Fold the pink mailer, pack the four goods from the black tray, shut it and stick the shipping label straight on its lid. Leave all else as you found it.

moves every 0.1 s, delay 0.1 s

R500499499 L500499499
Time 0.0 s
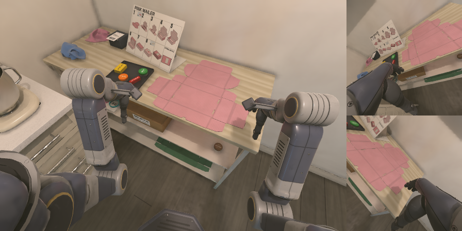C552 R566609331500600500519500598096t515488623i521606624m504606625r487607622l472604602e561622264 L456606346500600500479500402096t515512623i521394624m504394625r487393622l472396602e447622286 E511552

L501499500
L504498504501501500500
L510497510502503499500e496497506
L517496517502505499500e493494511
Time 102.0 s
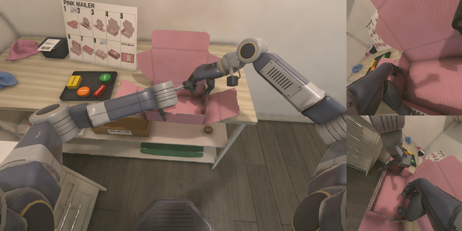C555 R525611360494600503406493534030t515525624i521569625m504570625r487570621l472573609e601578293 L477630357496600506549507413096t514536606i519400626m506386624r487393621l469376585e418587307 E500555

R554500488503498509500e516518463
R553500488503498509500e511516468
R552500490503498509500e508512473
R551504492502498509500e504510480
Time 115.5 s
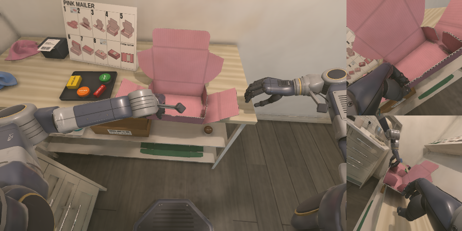C555 R575618352457590510413456521031t515523625i521570625m504570625r487570621l472573609e608591270 L482630346500600500486500401000t517464624i525452625m504451625r488451622l473451609e402580302 E500555

Li496519491
Lt503467484
R499498501 L500500502
R499498504 L501500505500499500500
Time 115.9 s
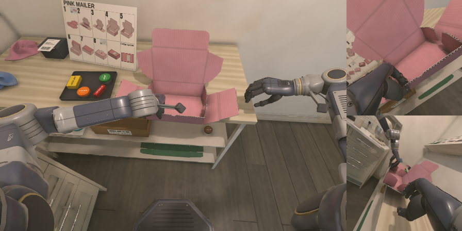C555 R575618352457590510413456521031t515523625i521570625m504570625r487570621l472573609e608591270 L482630346500600500486500401000t516464624i521451625m507451625r487452622l473451609e402580302 E500555

R500498507 L502501509500498500500
R501498511500501500500 L502501513500497500500
R500498513 L502502515500497500500
R500498513 L502502515500497500500
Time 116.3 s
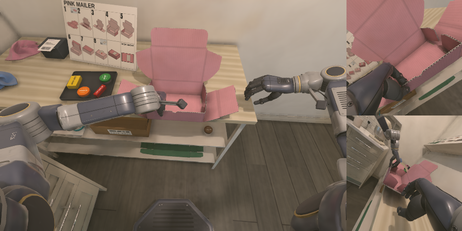C555 R576617356457590511413456522031t515523625i521570625m504570625r487570621l472573609e608589274 L483630350500600500488500401000t516464624i521452625m507452625r487452622l473451609e404580304 E500555

R500497513 L501503511
R500496513501501500500 L500504506501498500500
R500497509 L499504503
R499499504 L499504503t504466483m498509495
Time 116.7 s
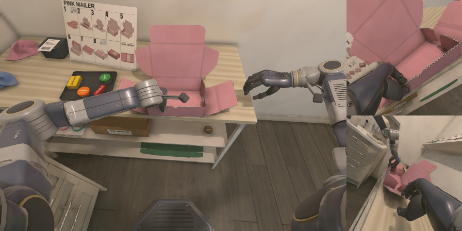C555 R576616362457590511413456522031t515523625i521570625m504570625r487570621l472573609e606587280 L484630355500600500492500400000t516464624i521452625m507452625r488453621l473451609e406580305 E500555

L499504504500500500500
L500504505
L499504504m500508496
hold
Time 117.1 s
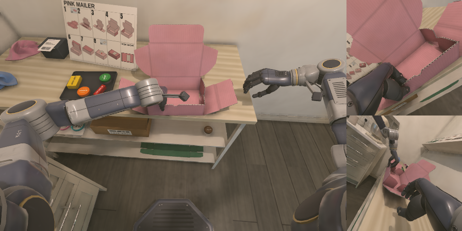C555 R576616363457590512413456522031t515523625i521570625m504570625r487570621l472573609e606586281 L485630357500600500492500400000t516463624i521452625m504452625r488453621l473451609e407580306 E500555

hold
R500505510499496500500
R500511521499492500500
R497515518500493502500
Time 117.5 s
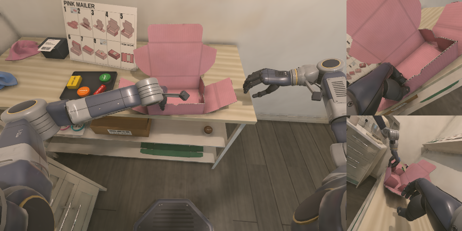C555 R576617365457590510413456521031t515523625i521570625m504570625r487570621l472573609e604585285 L484630357500600501492501400000t516463624i521451625m504452625r488453621l473451609e407581306 E500555

R498519507501496503500
R500522501501498503500 L499504500
R499522500501498503500
R498515500501499502500
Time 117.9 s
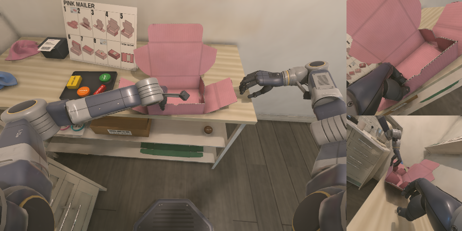C555 R576626369452587507414451513031t515523625i521570625m504570625r487570621l472573609e593580300 L485630357500600501492501400000t516463624i521451625m504452625r488453621l473451609e407580306 E500555

hold
hold
hold
R493497499500499501500t500498500i500503500m500503500r500503500l500502500
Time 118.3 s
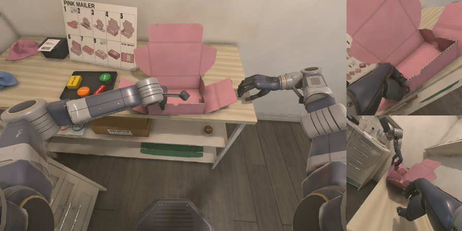C555 R576629370451587508414450512031t515523625i521570625m504570625r487570621l472573609e592580301 L485630357500600501492501400000t516463624i521452625m504452625r488453621l473451609e407580306 E500555

R485494498500498502500t500489500i500511500m500511500r500511500l501508500
R482493498500498502500t500487500i500513500m500513500r500512500l500512500
R482492498500498503500r500510500
R478488499500496503500i500507500e500502499
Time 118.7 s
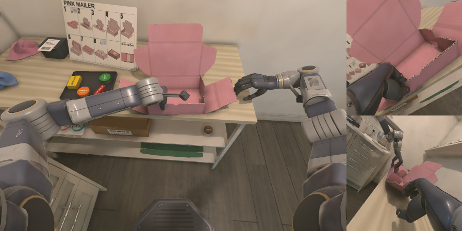C555 R571627369449585507415448511047t515516625i521577625m504578625r487579621l473580609e593582298 L485630357500600501492501400000t516463624i521452625m504452625r488453621l473451609e407580306 E500555

R472487500500495504500m501505501l500502500e499501501 Le500497500
R468488500500497505500i501503501e498507499
R467492500500498506500i501501500
R467496499500499506500i500499500
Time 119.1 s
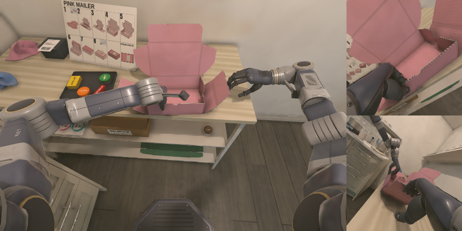C555 R562620370441581506420441506060t515510625i521584625m504586625r487583621l472586609e593584297 L484630357500600501492501400000t516463624i521451625m504452625r488453621l473451609e407579306 E500555

R466498499500500506500m500498500
R468499499500500505500
R470503499i500499500m500499500
R474506500500500501500m500499500
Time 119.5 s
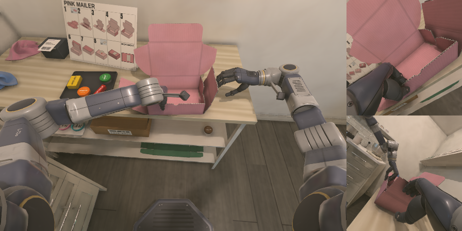C555 R548619369434575505425434506058t515510625i521584625m504584626r487583621l472586609e591591295 L485630357500600501492501400000t516463624i521451625m504452625r488453621l473451609e407579306 E500555

R477508500
R480509499e496505500
R482510499500500498500
R485512499500500494500
